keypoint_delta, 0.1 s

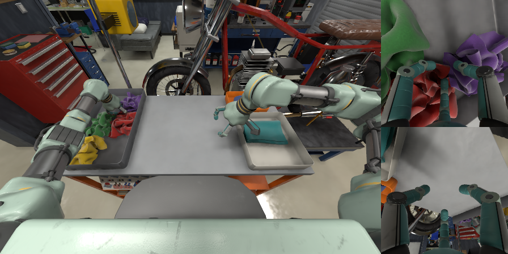R 141 429 344, -22 94 26, -96 -17 -21, 67, tips 0 -41 147, 36 20 147, -36 21 147. L -444 571 573, -6 94 34, -9 -34 94, 41, tips 0 29 147, 24 -14 146, -24 -14 146. Base. Head 0 52. Camera 1488, 0 79 61, 100 0 0

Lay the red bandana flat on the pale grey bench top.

R500500500t500500500i500500500m500500500 L500505500499498504499501495t500500499i500500500m500500500 E500500
